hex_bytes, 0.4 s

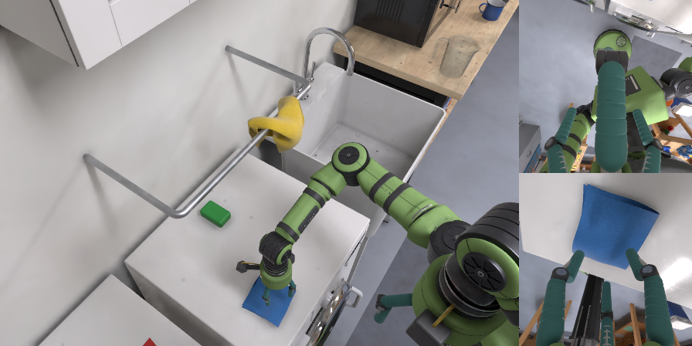R 44 1107 463, 4 100 -7, -35 7 93, 65. L 209 541 169, 0 100 0, -17 0 99, 102. Camera 2033, 0 78 63, 100 0 0

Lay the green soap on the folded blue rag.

9609F27268D07AC49B549800800800800800800000
